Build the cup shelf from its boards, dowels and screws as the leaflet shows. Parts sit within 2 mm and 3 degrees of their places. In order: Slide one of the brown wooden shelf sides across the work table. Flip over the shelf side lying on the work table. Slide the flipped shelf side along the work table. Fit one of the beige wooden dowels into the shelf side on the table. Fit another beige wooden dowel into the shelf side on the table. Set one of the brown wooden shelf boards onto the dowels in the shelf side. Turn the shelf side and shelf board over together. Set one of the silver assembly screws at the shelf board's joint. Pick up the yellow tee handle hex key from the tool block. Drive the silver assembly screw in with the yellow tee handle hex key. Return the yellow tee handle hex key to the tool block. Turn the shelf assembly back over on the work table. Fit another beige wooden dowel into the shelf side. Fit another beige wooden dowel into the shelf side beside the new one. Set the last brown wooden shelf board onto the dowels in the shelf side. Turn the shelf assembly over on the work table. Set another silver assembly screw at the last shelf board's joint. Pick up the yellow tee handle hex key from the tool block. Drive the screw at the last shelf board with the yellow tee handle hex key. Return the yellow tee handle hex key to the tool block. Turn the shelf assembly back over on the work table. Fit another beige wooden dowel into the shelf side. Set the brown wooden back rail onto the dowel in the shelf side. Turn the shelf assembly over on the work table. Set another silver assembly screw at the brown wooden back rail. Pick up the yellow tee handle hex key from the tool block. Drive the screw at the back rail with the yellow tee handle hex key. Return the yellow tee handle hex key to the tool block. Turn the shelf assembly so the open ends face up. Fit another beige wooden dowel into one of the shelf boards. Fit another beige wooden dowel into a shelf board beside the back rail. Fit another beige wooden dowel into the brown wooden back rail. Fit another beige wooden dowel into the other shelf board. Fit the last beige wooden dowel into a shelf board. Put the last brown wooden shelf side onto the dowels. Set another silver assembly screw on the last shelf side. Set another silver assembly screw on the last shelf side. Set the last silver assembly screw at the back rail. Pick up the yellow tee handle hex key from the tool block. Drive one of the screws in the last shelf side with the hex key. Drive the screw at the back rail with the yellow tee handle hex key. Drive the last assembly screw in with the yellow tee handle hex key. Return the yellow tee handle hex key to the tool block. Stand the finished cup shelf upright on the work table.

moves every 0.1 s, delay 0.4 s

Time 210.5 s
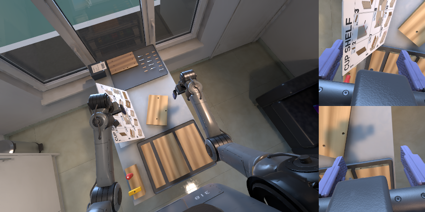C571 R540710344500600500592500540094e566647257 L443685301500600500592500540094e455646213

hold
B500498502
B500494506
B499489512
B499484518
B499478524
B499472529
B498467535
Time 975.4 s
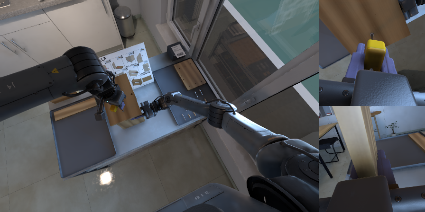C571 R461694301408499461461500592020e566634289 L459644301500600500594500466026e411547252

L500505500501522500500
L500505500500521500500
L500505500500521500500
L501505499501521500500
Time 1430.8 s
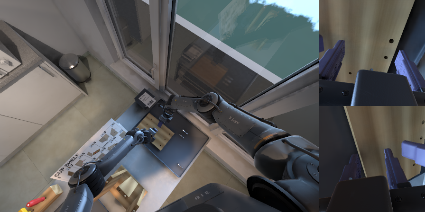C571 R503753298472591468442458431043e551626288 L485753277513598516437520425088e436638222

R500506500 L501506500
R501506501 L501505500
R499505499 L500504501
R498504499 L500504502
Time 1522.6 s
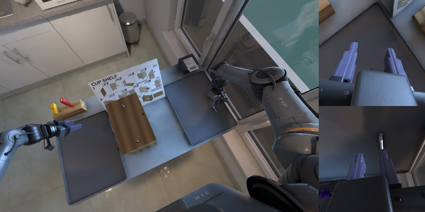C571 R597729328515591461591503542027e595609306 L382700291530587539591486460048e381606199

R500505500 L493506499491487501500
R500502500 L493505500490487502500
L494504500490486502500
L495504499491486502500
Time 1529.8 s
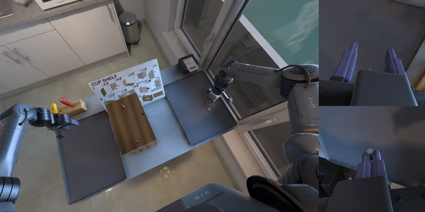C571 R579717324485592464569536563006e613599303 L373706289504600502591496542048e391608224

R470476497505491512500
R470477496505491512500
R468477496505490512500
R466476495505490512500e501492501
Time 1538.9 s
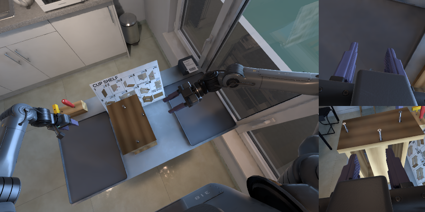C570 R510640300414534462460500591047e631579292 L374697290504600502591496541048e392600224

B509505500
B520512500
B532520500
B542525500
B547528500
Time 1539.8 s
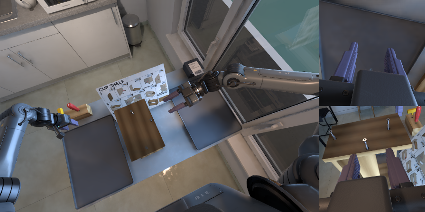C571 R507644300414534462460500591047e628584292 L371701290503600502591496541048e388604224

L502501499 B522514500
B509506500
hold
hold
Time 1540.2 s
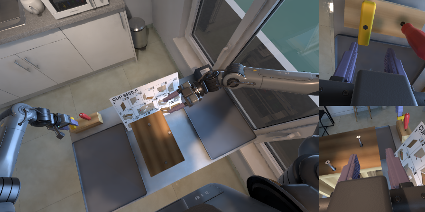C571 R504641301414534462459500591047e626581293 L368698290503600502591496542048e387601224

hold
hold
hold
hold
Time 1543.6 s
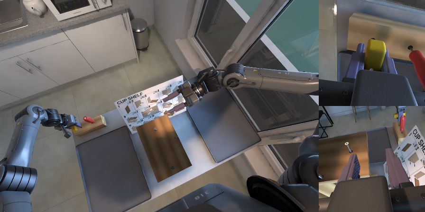C571 R511642298414534463461500592047e632582289 L375709291500600501592500540026e397606229

L505456497500503499500e483475489
L506453495500503500500e482469489
L509454494499504500500e483467491
L514459497499504499500e488469495
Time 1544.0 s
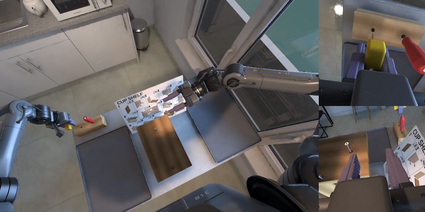C571 R511642298414534463461500592047e632582289 L375694291499600501592500539026e390601223

L519463500499503499500e492469500
L527465504500504499500e495468504
L532467504499504500500e499469507
L534467504499504500500e501468510
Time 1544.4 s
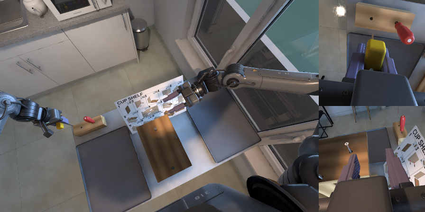C571 R511643298414534463461500592047e632583289 L378674289499600501594500535026e382589218

L535467505500504499500e501468510
Re501505499 L534468505500504499500e504467511
L533468505499505500500e507464513
L533467507500505500500e510461514
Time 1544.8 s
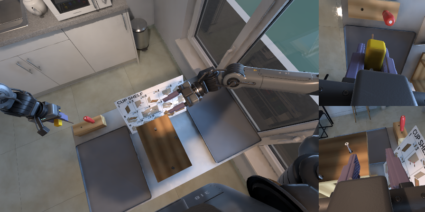C571 R511642298414534463461500592047e632582289 L389658290500600501596500529026e380575220

L534467506500504499500e512461513
L535468506500504499500e516459514
L535471508500504500500e520460515
L537478511500504500500e525463518
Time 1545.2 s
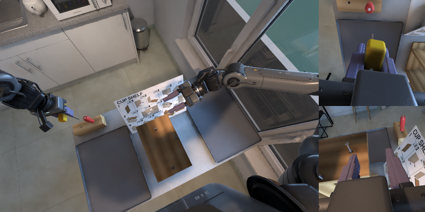C571 R511641298414534463461500592047e632582289 L404643291500600501597500523026e382560224

L539485514500504500500e527472521
L541491517500503500500
L543495521500503499500
L544496522500504499500e530496529
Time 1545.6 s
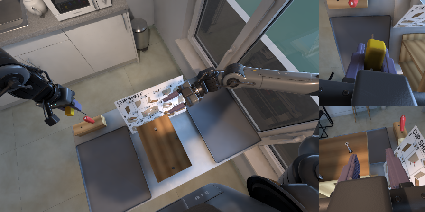C571 R511642298414534463461500592047e632583289 L420629294500600501599500517026e389542230

L543494521500504500500
L540494520500503500500
L536495518500503500500
L528495515
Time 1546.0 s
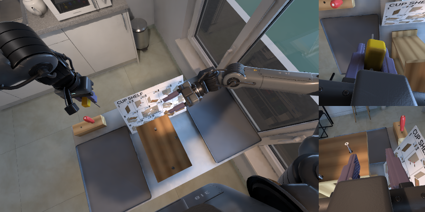C571 R511642298414534463461500592047e632582289 L438625301500600500599500512026e401535241

L518497510e518493508
L508499504500501499500
L502499501
hold
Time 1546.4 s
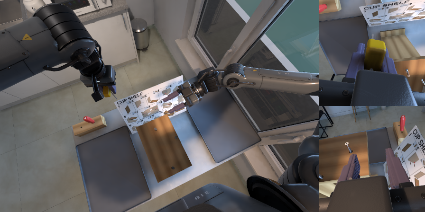C571 R511642298414534463461500592047e632583289 L456623310500600500600500506026e415534252

hold
B499499500
B493497500
B481493500
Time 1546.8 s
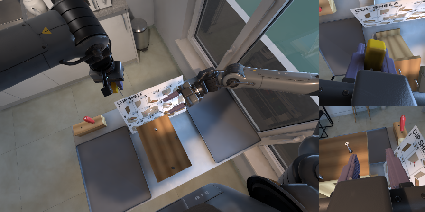C571 R511643298414534463461500592047e632583289 L461622312500600500600500505026e420533254

B468488500
B458483500
B451480501
B446478501
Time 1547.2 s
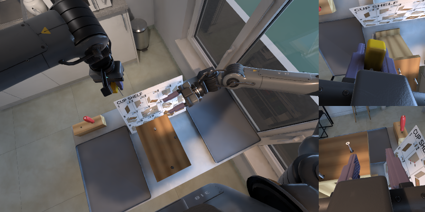C571 R511642298414534463461500592047e632583289 L462622312500600500600500505026e420533254

B445478501
L501500500 B448479500
B455481500
B464485500
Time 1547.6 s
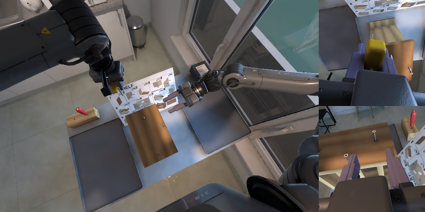C570 R510643299414534462460500591047e629583293 L461622313501600500600499506026e418533256

B474490500
B487495500
hold
hold
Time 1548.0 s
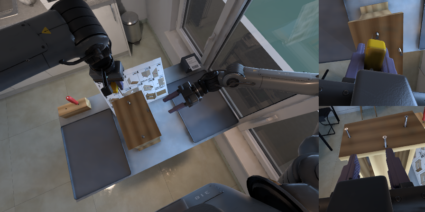C570 R511642302414534462460500592047e630582295 L461621316501600500600499506026e418532259

hold
hold
hold
R499501501
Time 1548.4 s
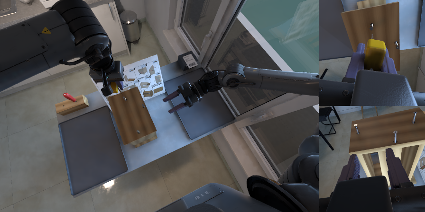C571 R509645304414534462459500591047e630586296 L460625318500600500600500506026e419535259

R497505503499500501500 L500501500
R494511506499500503500 L499502500
R490520512498500505500 L499505500
R486529517497500507500 L499507500
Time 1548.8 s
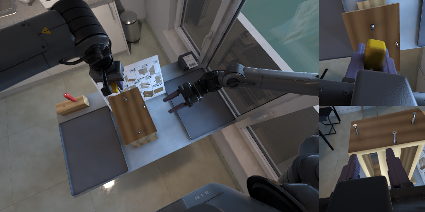C571 R509645304414534462459500591047e630586296 L460625317501600500600499506026e419535259

R485534519497500508500 L498507500
R486536519496500507500 L498507500
R485537521496500508500 L500506500
R483537523497501509500 L500505500
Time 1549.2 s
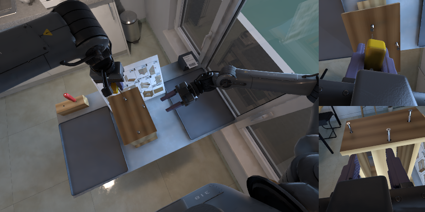C571 R506652308412528461459500591047e626590299 L460627318501600500600499506026e419536259

R482537523497501508500 L500504500
R482537522496500507500 L500504500
R478532517497500507500
R473526511498501505500 L499501501
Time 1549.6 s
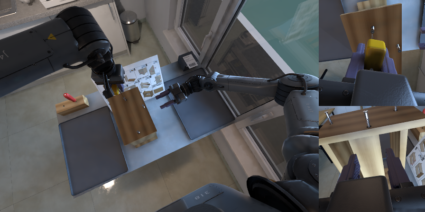C571 R499668317410514459459500591047e613604303 L459630318501600500600499506026e419538259

R467518504499501503500
R464511498 L500501500
R467506494
R472503491
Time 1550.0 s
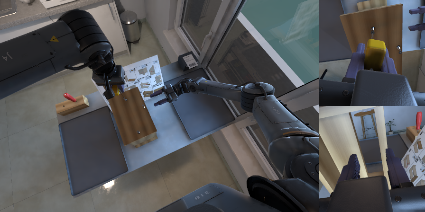C571 R490684326409502458458500591047e591619304 L459631318500600500600500506026e419539260

R476501491
R478500491
R478499491
R480499492
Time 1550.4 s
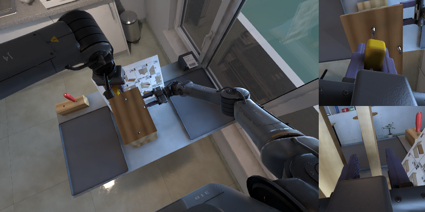C571 R475688324409500459459499591047e574625302 L459631318500600500600500506026e419539260

R484500494
R490500496
R495500498
hold
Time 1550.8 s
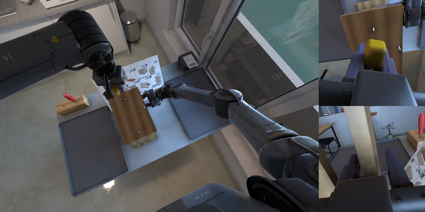C571 R465688320409500459459499591047e568627301 L459631318500600500600500506026e418539260

hold
hold
R501500500499500500460
R501500499499500500460
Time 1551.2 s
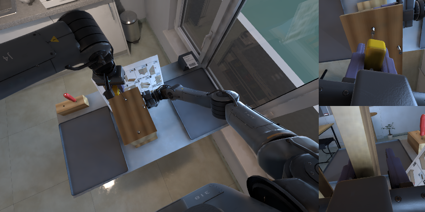C571 R461688319409500459459499591047e565627300 L459631318501600500600499506026e418539260

R500500499500500500460
R500500500500500500460
R500500500500500500472
hold
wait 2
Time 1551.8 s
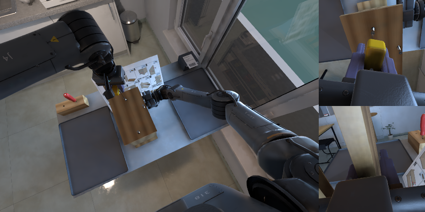C571 R462688318409500459459500591021e565627300 L459631318501600500600499506026e418539260

hold
hold
hold
L500500500500506500500
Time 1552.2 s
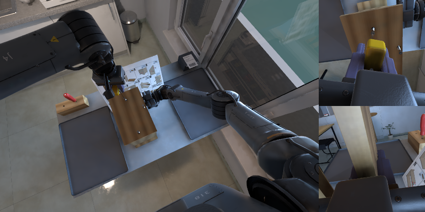C571 R462688318409500459459500591020e565627300 L459631318501600500600499506026e418539260

L500501501500511500500
L501501501500513500500
L501501501500512500500
L500501500500508500500
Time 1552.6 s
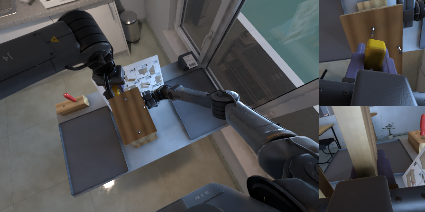C571 R462688318409500459459500591020e565628300 L459631318501600500600499505026e418539260

L500500500
hold
hold
hold
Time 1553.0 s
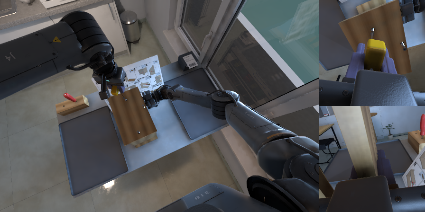C571 R462688318409500459459500591020e565628300 L459632318501600500599499487026e419539260

R500500500500500499500
hold
hold
hold
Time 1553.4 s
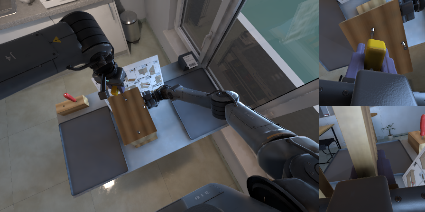C571 R462688318409500459459500591020e565628300 L459632318501600500599499486026e419539260

hold
hold
hold
hold
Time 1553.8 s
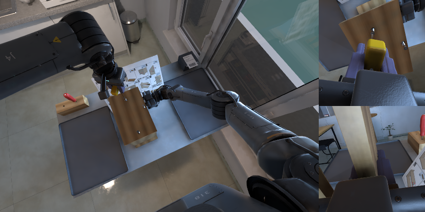C571 R462688318409499459459500591020e565628300 L459632318501600500599499486026e419539260

hold
hold
hold
hold
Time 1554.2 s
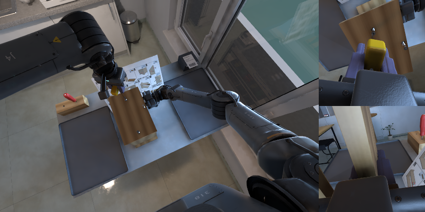C571 R462688318409500459459500591020e565628300 L459632318501600500599499486026e419539260

hold
hold
L501501501
L501502501
